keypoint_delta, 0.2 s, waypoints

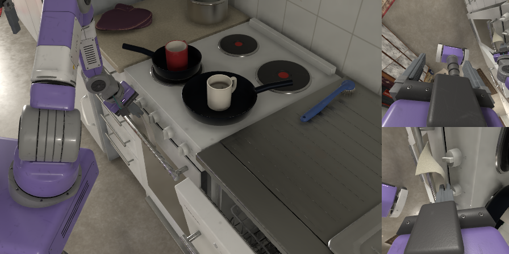R -196 861 977, 42 86 30, 69 -51 51, 2. L -572 571 1036, 0 100 0, 98 0 -19, 94. Camera 1723, -2 69 72, 100 2 0

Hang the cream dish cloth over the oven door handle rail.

R490515495508496502514489505 L500500500
